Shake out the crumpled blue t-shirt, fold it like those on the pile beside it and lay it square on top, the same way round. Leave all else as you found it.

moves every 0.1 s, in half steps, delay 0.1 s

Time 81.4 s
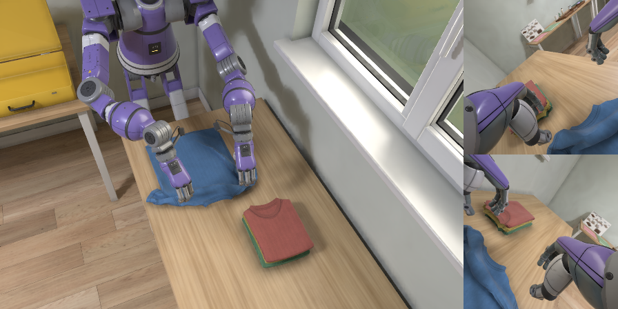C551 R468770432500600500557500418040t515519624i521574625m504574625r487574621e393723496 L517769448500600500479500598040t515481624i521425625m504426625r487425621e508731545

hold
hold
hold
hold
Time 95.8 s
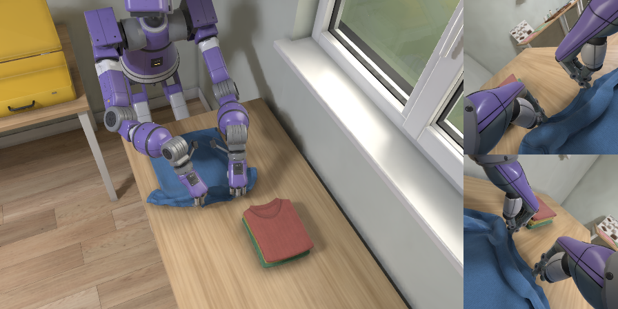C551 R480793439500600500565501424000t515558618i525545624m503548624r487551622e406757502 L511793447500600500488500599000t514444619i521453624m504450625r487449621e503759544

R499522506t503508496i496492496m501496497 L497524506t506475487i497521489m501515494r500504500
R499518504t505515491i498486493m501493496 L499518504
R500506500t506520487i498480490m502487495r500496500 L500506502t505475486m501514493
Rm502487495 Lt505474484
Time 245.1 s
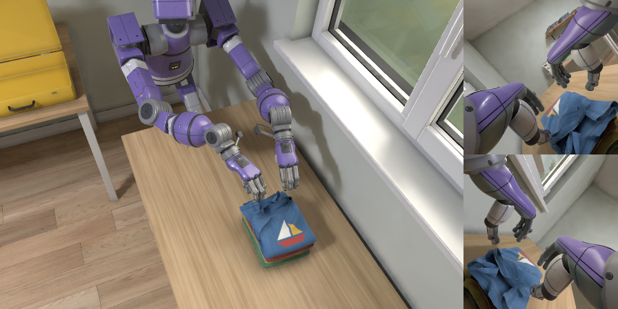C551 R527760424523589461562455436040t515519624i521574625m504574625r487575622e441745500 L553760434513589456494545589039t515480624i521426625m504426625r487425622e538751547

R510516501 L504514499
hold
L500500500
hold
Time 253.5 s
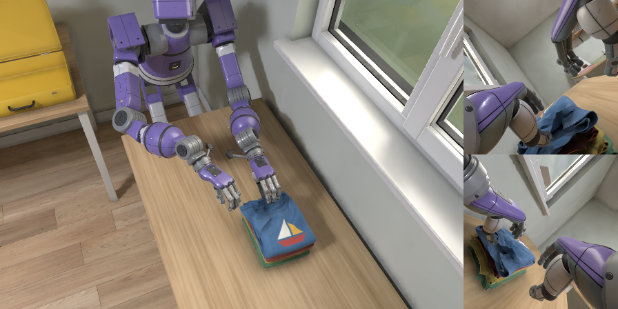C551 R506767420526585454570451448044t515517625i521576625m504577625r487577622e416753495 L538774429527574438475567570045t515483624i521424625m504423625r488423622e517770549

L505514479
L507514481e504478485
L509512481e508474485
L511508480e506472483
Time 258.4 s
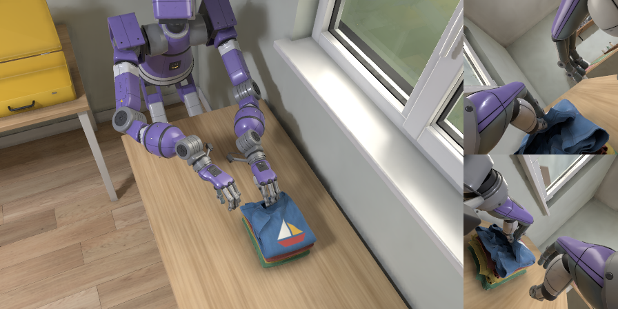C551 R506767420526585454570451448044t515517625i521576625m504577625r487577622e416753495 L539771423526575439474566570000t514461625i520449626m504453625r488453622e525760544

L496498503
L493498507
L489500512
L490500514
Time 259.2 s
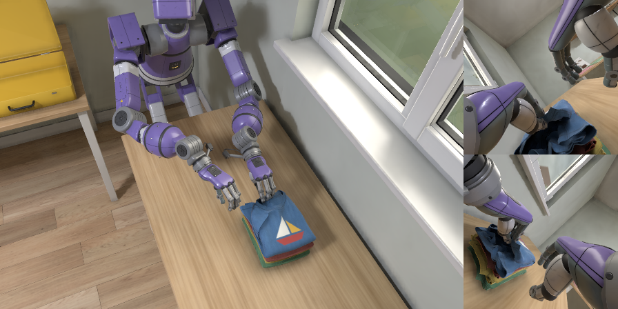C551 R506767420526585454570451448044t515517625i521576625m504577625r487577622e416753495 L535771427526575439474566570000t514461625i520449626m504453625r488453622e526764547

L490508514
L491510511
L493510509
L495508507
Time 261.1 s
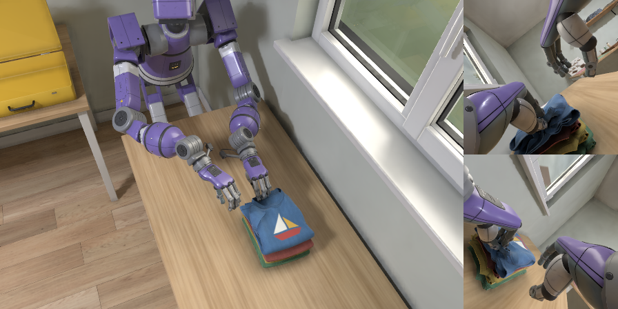C551 R506767420526585454570451448044t515517625i521576625m504577625r487577622e416753495 L533777432526575439474566571000t514461625i521449626m504453626r488453622e526770552

Lt500524500i500476500m500474501r500477500
Li500481499m500484499
Lt500511500i500491499m500490499r501490499
Lr500494499
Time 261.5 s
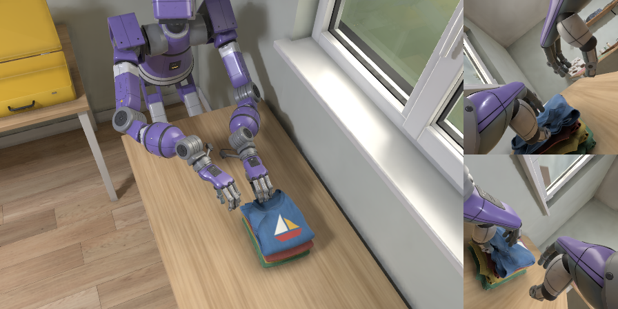C551 R506767420526585454570451448044t515517625i521576625m504577625r487577622e416753495 L533777432526575439474566571039t515480625i521426626m504427626r487428622e526770552

hold
Lr500498500
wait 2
L498500502
L497498505
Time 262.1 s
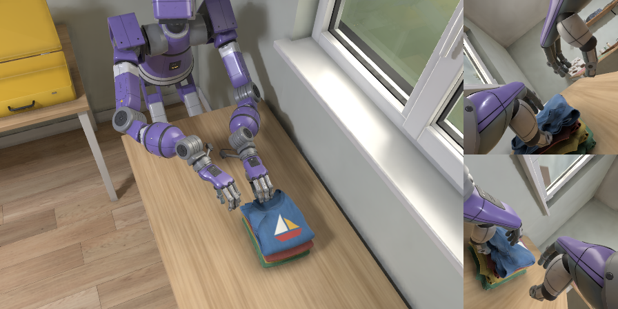C551 R506767420526585454570451448044t515517625i521576625m504577625r487577622e416753495 L533777432526575439474566571046t515484625i521423626m504423625r487422622e526770552

L499498506
L499500506
L497500506
L495500509
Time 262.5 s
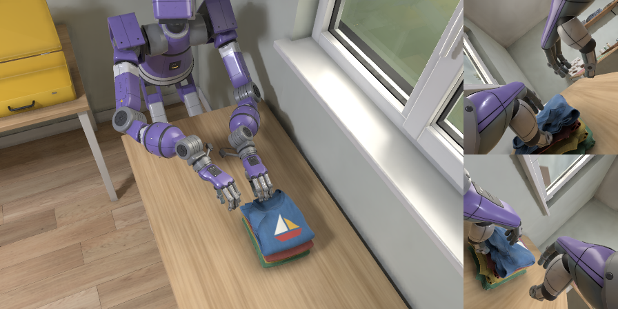C551 R506767420526585454570451448044t515517625i521576625m504577625r487577622e416753495 L532777433526575439474566570046t515484625i521423626m504423625r487422622e526770553

L496500513
L496498513
L496498515
L494500515
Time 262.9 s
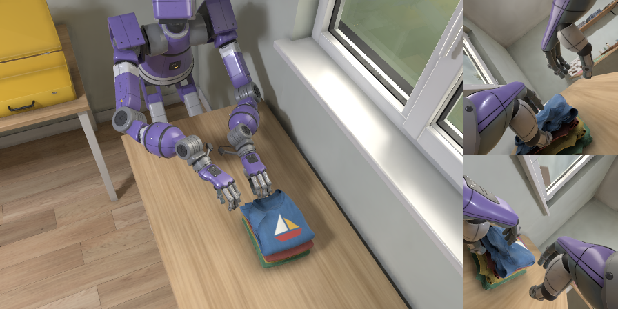C551 R506767420526585454570451448044t515517625i521576625m504577625r487577622e416753495 L531776435526575439474566570046t515484625i521423626m504423625r487422622e526772555

L496498513
L496494513
L496490513
L498482514
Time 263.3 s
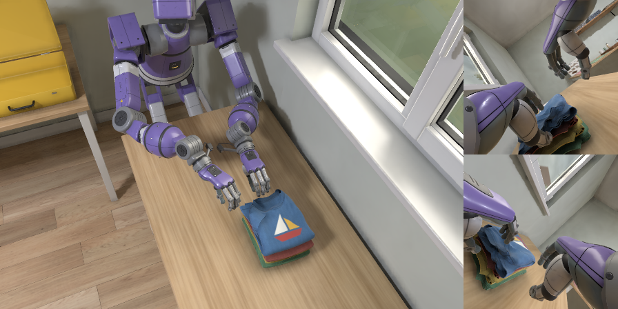C551 R506767420526585454570451448044t515517625i521576625m504577625r487577622e416753495 L530776438526575439474566570046t515484625i521423626m504423625r487422622e527774557

L500472514e517492504
L502470514
L503466510
L509466505504502501500
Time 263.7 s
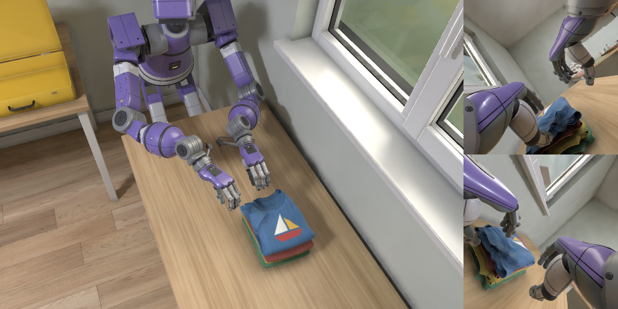C551 R506767420526585454570451448044t515517625i521576625m504577625r487577622e416753495 L530771442526575439474566570046t515484625i521423626m504423625r487422622e530773558

L512460502510504503500
L518460498514506502500
L522458495514506502500
L523458493515506504500
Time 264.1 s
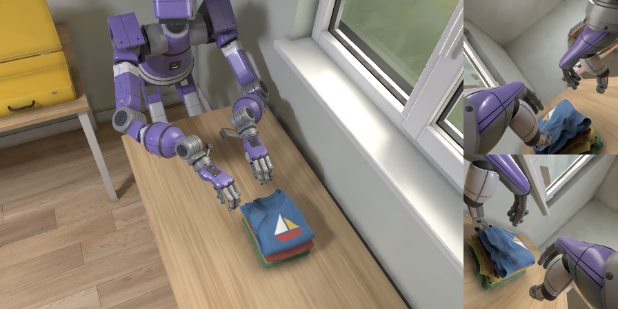C551 R506767420526585454570451448044t515517625i521576625m504577625r487577622e416753495 L533763442524579443475561575046t515484625i521423626m504423625r487422622e534767556

L525456493515506504500
L525456491515506504500
L523460491515506504500
L521460491513506504500
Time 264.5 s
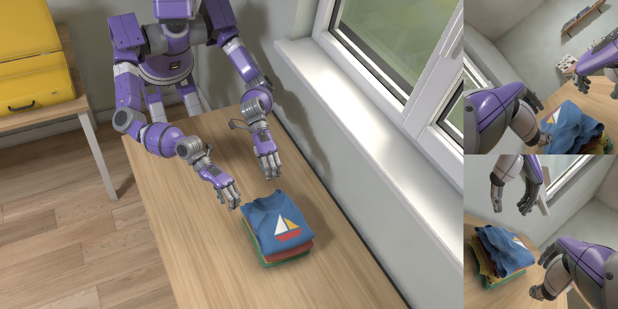C551 R506767420526585454570451448044t515517625i521576625m504577625r487577622e416753495 L538754441519585452478552583046t515484625i521423626m504423625r487422622e538757551

L517462492510506503500
L513466492508504503500
L513468492508504503500
L511470492508504503500
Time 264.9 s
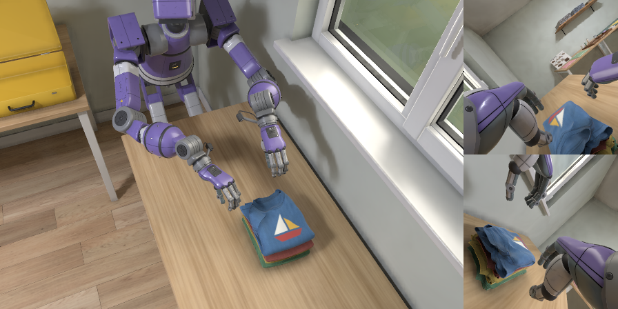C551 R506767420526585454570451448044t515517625i521576625m504577625r487577622e416753495 L541746439515590458480544588046t515484625i521423626m504423625r487422622e539747547

L511470492508504503500
L507478493
L504490497
hold
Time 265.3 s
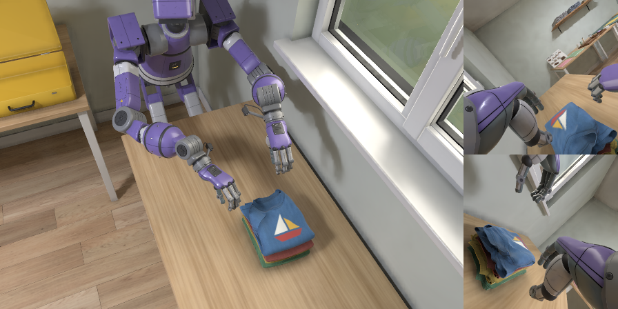C551 R506767420526585454570451448044t515517625i521576625m504577625r487577622e416753495 L544740438512592463482538591046t515484625i521423626m504423625r487422622e538739543

L500500500500500500500
hold
Lt505498500i500496500
Lt530483498i501478498m500487502r500495501
Lt549461485i503459490m500461500r499483500
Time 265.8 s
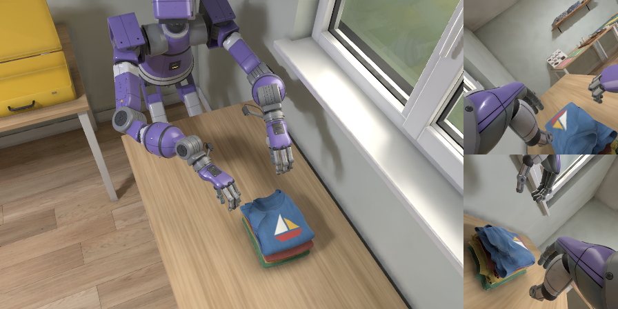C551 R506767420526585454570451448044t515517625i521576625m504577625r487577622e416753495 L544740438512592463482538591047t519483625i521420626m504422626r487422622e538739543

Lt547442468i505446477m500440488r497453491
Lt518435456i504458476m501443476r496449484
Lt488447463m501465478r496457477
Lt488472479i501493492r498479484
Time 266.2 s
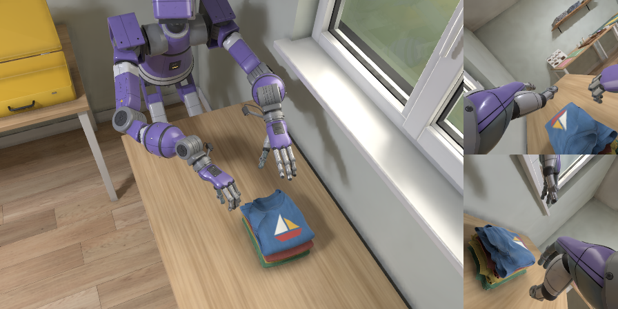C551 R506767420526585454570451448044t515517625i521576625m504577625r487577622e416753495 L544740438512592463482538591043t572416587i526361603m504355611r484371611e538739543

Lt489489492i501497496m500495495r499490490
Lt495497499i500500499
R496498503t500495500i500505500m500505500r500506500 L500506500t496498500i500497496r500498498
R489494508t500490500i500511500m500511500r500511500 L500520498500498500500
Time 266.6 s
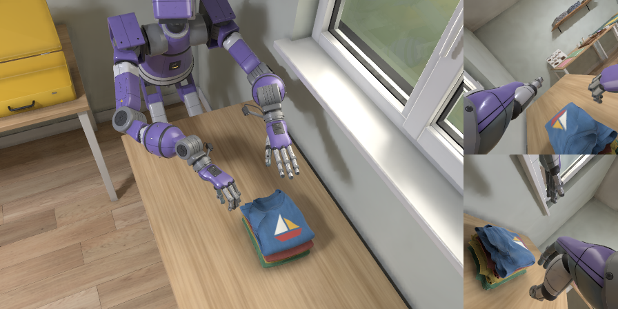C551 R506767420526585454570451448045t515517625i521576625m504577625r487577622e416753495 L544740438512592463482538590028t557397574i526360602m505346602r482356598e538739543

R480490513502500500500t500485500i500515500m500515500r500515500 L498534498498496500500
R474486518t500483500i500516500m500517500r500515500 L496544499496496501500t501500500
R470482520502500502500t500482499i500517500m500517500r500516500 L496554499496494501500i500501500e502534514
R469480522505500503500t500486498i500513499m500514500r500514500 L496560499496494501500i501497496
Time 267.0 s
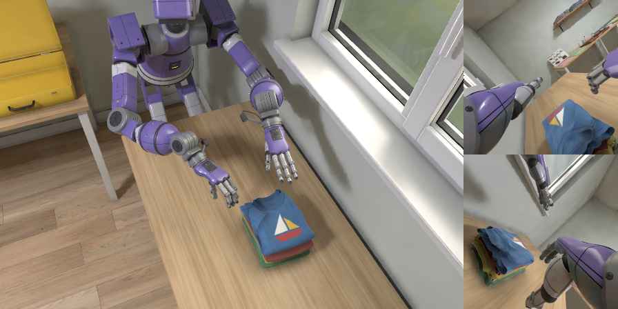C551 R501764423526585455570451448082t515499625i521595625m504596625r487595622e411754495 L543748437513592462479540589029t557396574i526359601m505346602r482355597e538744545

R467480523 L495562497496494501500
R465480525504500501500i500502499e459492498 L495566497496494503500t499500500
R465480523504500501500 L494564497496494501500
R467478523504500501500 L496564499496492501500
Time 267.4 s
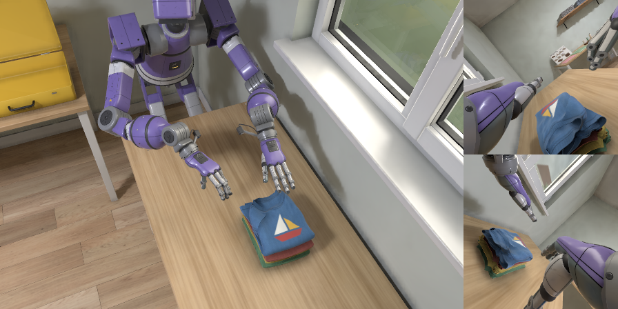C551 R494760429524587457571454446096t515488623i521604625m504606625r487606622e403753495 L542761437514591460474542587029t556396574i527359600m505346602r482355597e537752547

R469482522504500501500 L496560499496492501500i500501500
R470482518504500501500 L496556499496494501500i500497496
R474484516 L496548499496496501500
R480486515502500502500 L498538500498496500500
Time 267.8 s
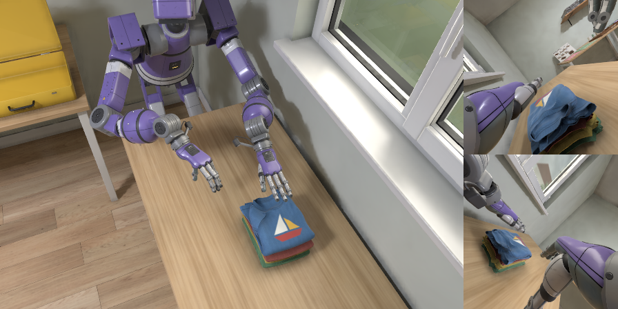C551 R487756433524588459571456445096t515488623i521601626m504606625r487606622e396752495 L541774436516590458470545584028t556396574i526360602m505346602r482355597e534759549

R485494510 L498526500i500497496
Li500501500
Li500497496
L500498500498500500500
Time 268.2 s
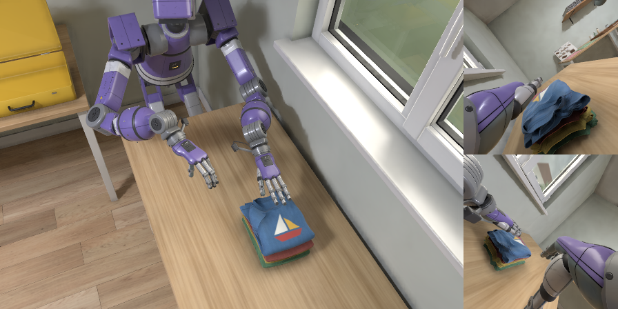C551 R485755435523589460571457445096t515488623i521601626m504606625r487606622e393751495 L541779436516589458468545584028t556396574i526361602m505346602r482355597e532762550

hold
hold
Li500501500
Li501498497 B504500500
Li501497496 B515499500
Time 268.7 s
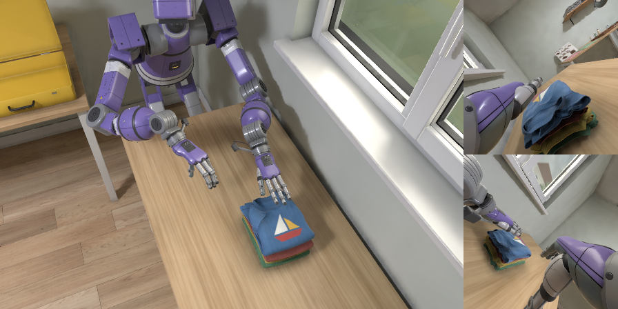C551 R485755435523589460571457445096t515488623i521601626m504606625r487606622e393751495 L541779436516589457468546583028t556396574i526360601m505346602r482355597e532763551

B531499500
B541499500
B544499500
Li500497496 B536499500
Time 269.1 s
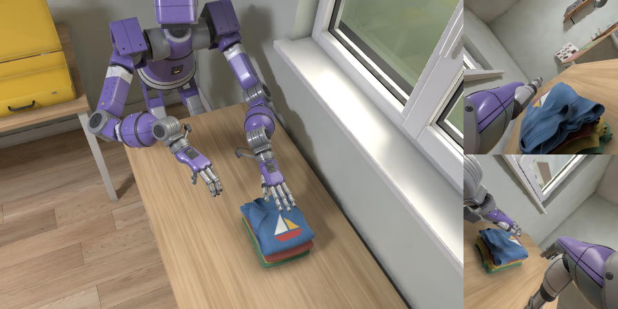C551 R489755425523589460571457445096t515488623i521601626m504606625r487606622e397751485 L545778426516589457468546583028t556396574i527360601m505346602r482355597e537763540

R499496504 B519499500
L497494506500500500500
hold
hold
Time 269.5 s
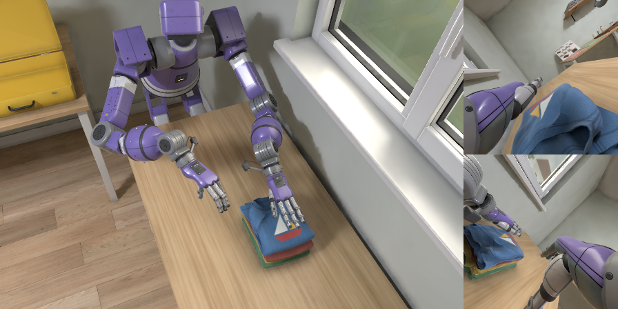C551 R493755415523589460571457445096t515488623i521601626m504606625r487606622e401751475 L549779416516589458468545583028t556396574i526360601m505346602r482355597e540762530

hold
hold
hold
hold
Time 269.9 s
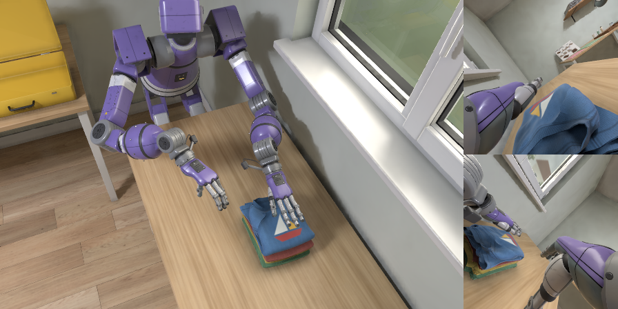C551 R493755416523589460571457445096t515488623i521601626m504606625r487606622e401751476 L549779417516589458468545583029t556396574i526360601m505346602r482355597e540762531

hold
hold
hold
hold
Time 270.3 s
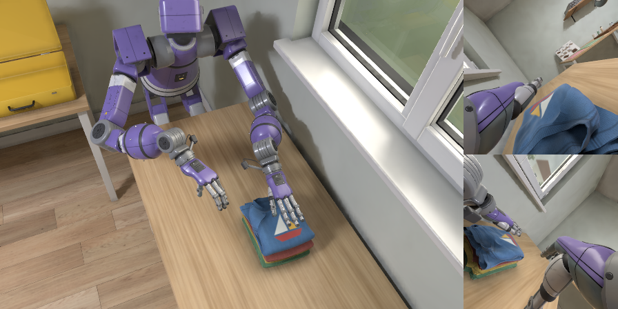C551 R493755416523589460571457445096t515488623i521601626m504606625r487606622e401751476 L549779417516589458468545583029t556396574i526359601m505346602r482355597e540762531

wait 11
L500510502
L501522504
L503530508i500501500
L505534509i500497496
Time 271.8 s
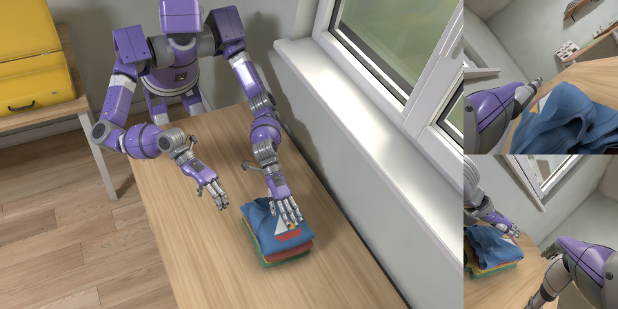C551 R493755416523589460571457445096t515488623i521601626m504606625r487606622e401751476 L549782417516589458468545583029t556396574i526360601m505346602r482355597e540763532

L505532507
L503528506
L501516504
hold
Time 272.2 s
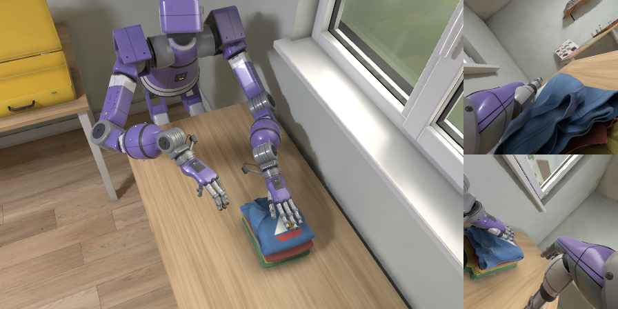C551 R493755416523589460571457445096t515488623i521601626m504606625r487606622e401751476 L550788419516589458468545583029t556396574i526359601m505346602r482355597e540767534

hold
Li500501500
Li501497496
L502504500
L502508500
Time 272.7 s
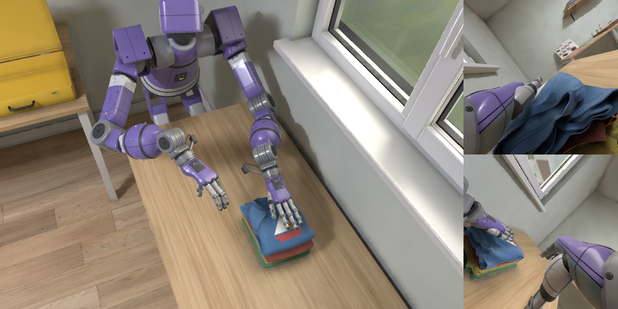C551 R493755416523589460571457445096t515488623i521601626m504606625r487606622e401751476 L550788419516589458468545583028t556396574i526360602m505346602r482355597e540767534

L500512500
L498512500
L498512500i500501500
L500512500i500497496
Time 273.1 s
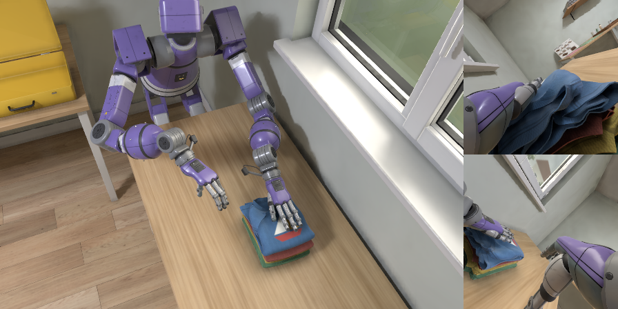C551 R493755416523589460571457445096t515488623i521601626m504606625r487606622e401751476 L550791419516589458468545583029t556396574i527359600m505346602r482355597e539768534

L500512500
L500512500
L500510500
L500510498i500501500
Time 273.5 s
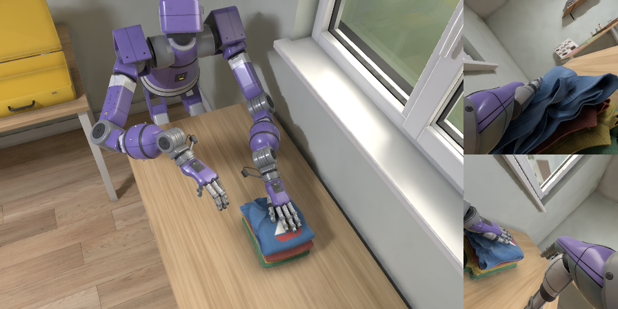C551 R493755416523589460571457445096t515488623i521601626m504606625r487606622e401751476 L550793419516589458468545583029t556396574i526359600m505346602r482355597e539768535

L500512498
L500512500i500497496
L502512500i501495493
L502512500i501494492
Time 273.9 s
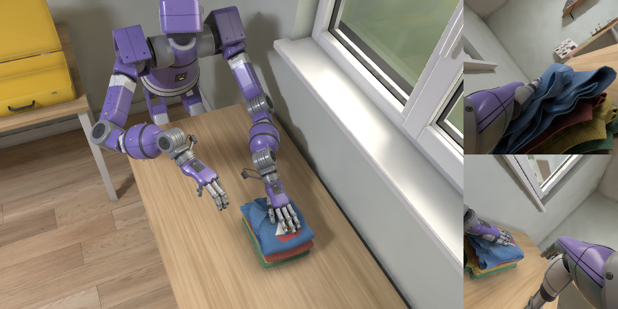C551 R493755416523589460571457445096t515488623i521601626m504606625r487606622e401751476 L550796419516589457468545583028t556396574i526360602m505346602r482355597e538769535

L500512500i501495493
L500512500i500499497
L500512502i500499496
L500514502i500499496m500501500
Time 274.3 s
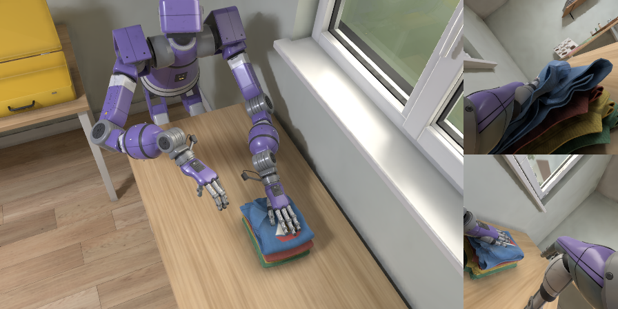C551 R493755416523589460571457445096t515488623i521601626m504606625r487606622e401751476 L550798419516589457468546583030t556396574i527357598m505346602r482355597e537769535

L500514500i500498494m500501500
Li500499497m500501500
hold
Li500501501
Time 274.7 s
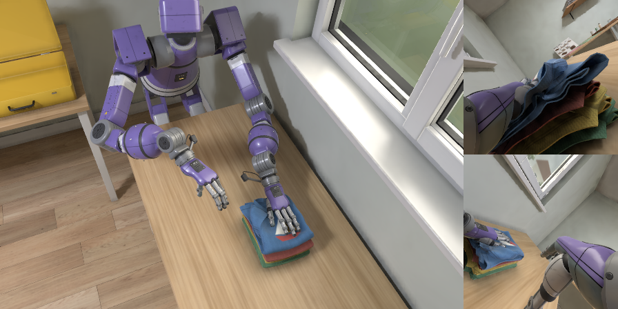C551 R493755416523589460571457445096t515488623i521601626m504606625r487606622e401751476 L550799419516589457468546583031t556396574i527355592m504345600r482354596e537770535

Li500501502m500502502r500501502
Li500501503m500502503
Li500502503r500502502
Li500504505m500503504
Li500503505
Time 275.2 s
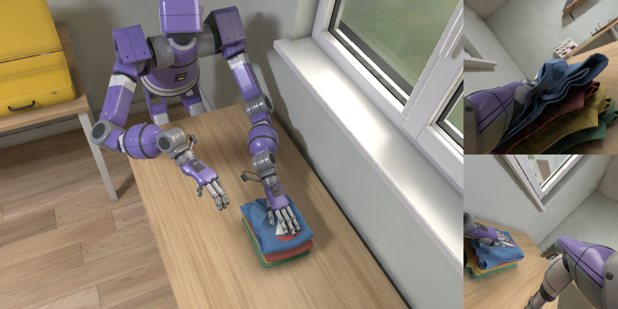C551 R493755416523589460571457445096t515488623i521601626m504606625r487606622e401751476 L550799419516589457468546583031t555396574i527356594m504345600r482355597e537770535

Li500503505
Li501502503m500503503r500502502
Li501501502
Lm500503503
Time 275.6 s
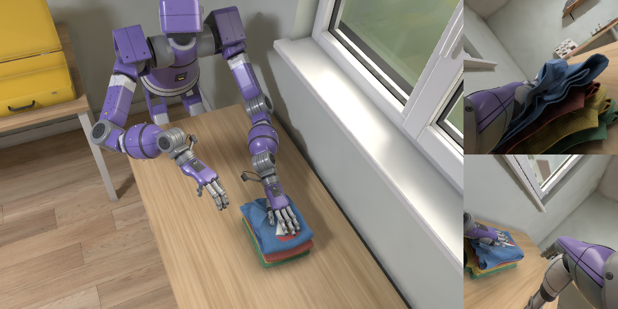C551 R493754416523589460571457445096t515488623i521601626m504606625r487606622e401751476 L550799419516589457468546583030t555396574i527357597m504347602r482355598e537770535

hold
Li500502502
Lt499500501
Lt498500501m500502503
Lr500501501
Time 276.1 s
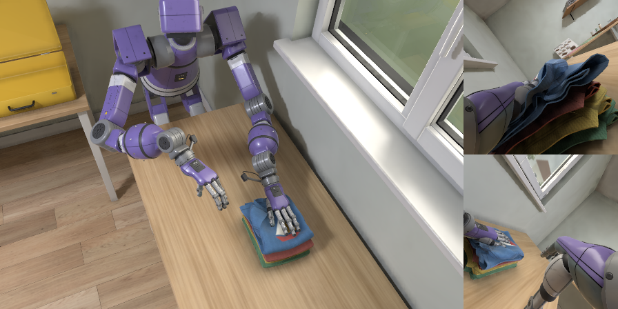C551 R493754416523589460571457445096t515488623i521601626m504606625r487606622e401751476 L550799419516589456468546583030t555396574i527356597m504347602r482356598e537770535

Lt498500500
Lt498499500
Lt498499500r501500501
Lt498499500
hold
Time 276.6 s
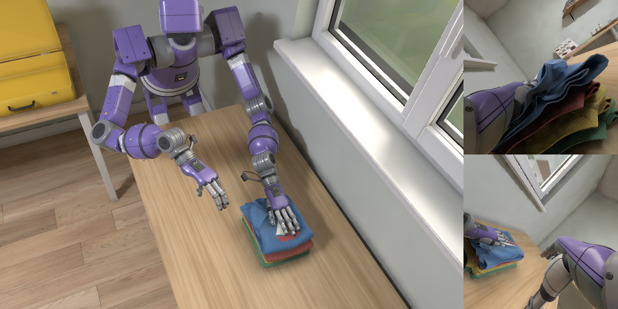C551 R493754416523589460571457445096t515488623i521601626m504606625r487606622e401751476 L550799419516589456468546583029t552395575i527356597m504346602r483355597e537770535

Lr500501501
Li500502502r500501500
hold
hold
Lr500501501
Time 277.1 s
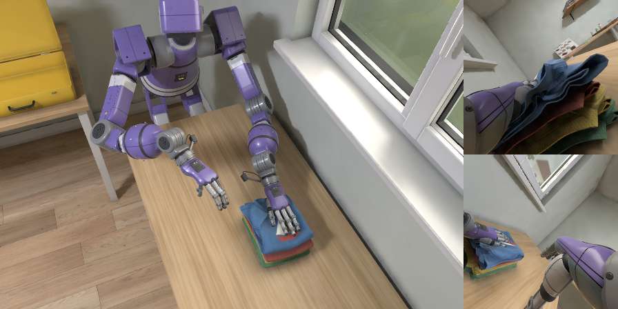C551 R493754416523589460571457445096t515488623i521601626m504606625r487606622e401751476 L550799419516589456468546583029t552395574i527357597m504346602r483355597e537770535

hold
Lm501503503
hold
L500504500
L500494500r500501502
L500482500
L502474500t501500500m500502502r500500501
L500468500t503501500i501501501r500500499
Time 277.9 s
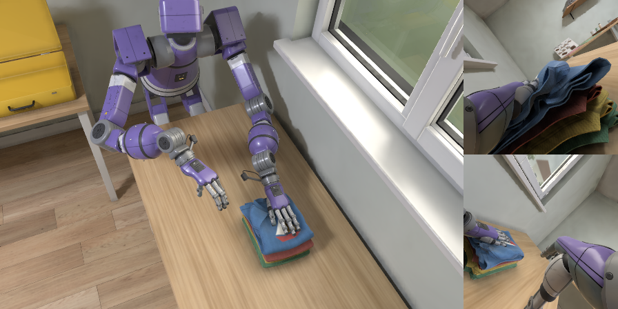C551 R493755416523589460571457445096t515488623i521601626m504606625r487606622e401751476 L550797419516589457468546583027t552395574i527357598m505348603r483356598e537770535

L498464500t503501500i500499499m500499499
L498464500t503501500m500498498
L498468498m500498498r500501500
L494470497r500501500e507486493
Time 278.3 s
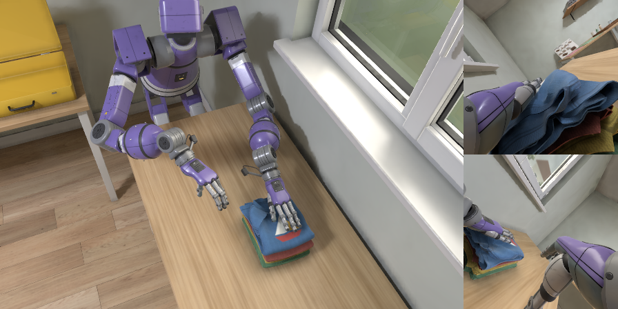C551 R493755416523589460571457445096t515488623i521601626m504606625r487606622e401751476 L550790419516589458468545583028t555396574i527357598m505348603r483358601e539768534

L481474493m500499499r499496495e500486488
L470476486
L461486483
L459496483500502500500
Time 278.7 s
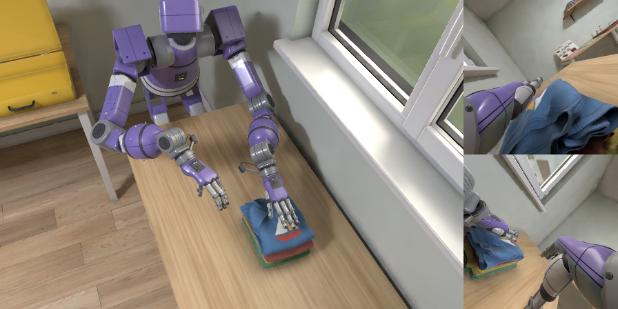C551 R493755416523589460571457445096t515488623i521601626m504606625r487606622e401751476 L546784417516589458468545583030t556396575i527357597m505347602r483358602e538765532

L464508487500504500500
L468516488r500501500
L477520491500502500500
L485520494500502500500r500497496
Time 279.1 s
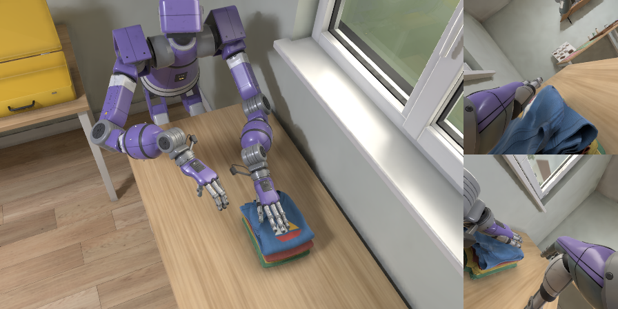C551 R493755416523589460571457445096t515488623i521601626m504606625r487606622e401751476 L538785414515589457470545584030t556396575i527357597m505346602r482358602e533765529

L492520497500502500500
L498518500
L500512500
hold
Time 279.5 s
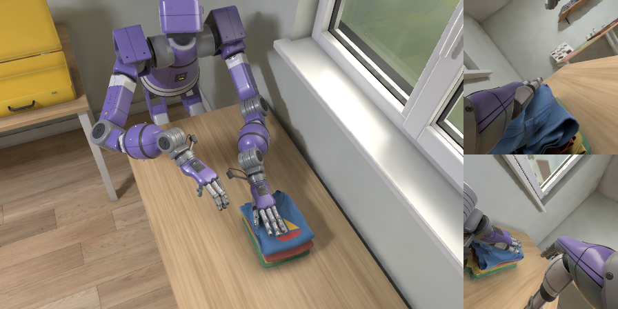C551 R493755416523589460571457445096t515488623i521601626m504606625r487606622e401751476 L536789413515589457471545584030t556396575i527357597m505346602r483359602e532766529

hold
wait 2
L500504500
L500508500
L500510500
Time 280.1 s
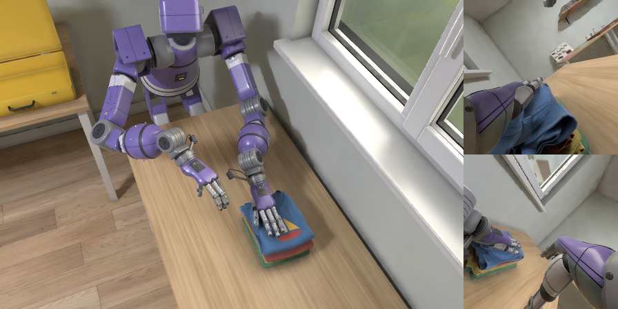C551 R493755416523589460571457445096t515488623i521601626m504606625r487606622e401751476 L536790413515589457471545584030t556396575i527357597m505346602r483359602e531766529

L500512500
L500512500
L500512500
L500510500
